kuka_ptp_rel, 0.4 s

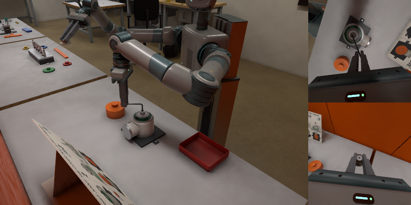R joints 83 28 -41 88 -110 79 8, 795 -98 327, 62 56 -56, 67 -74 0, 22. L joints 101 56 -79 106 -81 108 -155, 563 355 160, 2 3 -100, 46 89 4, 9. Torso joints 606. Base. Camera 667 1174 665, -23 -82 -52, -96 27 0

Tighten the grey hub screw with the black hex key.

R: PTP_REL {A1 0.14, A2 -0.30, A3 -0.21, A4 -0.05, A5 -0.24, A6 0.07, A7 0.19}
R: GRIP(0.0)
L: PTP_REL {A1 0.57, A2 1.11, A3 -0.27, A4 -1.15, A5 -1.77, A6 0.95, A7 4.04}
L: GRIP(0.5)
SET_base({forward -0.2, left -0.6, turn_left -0.13})
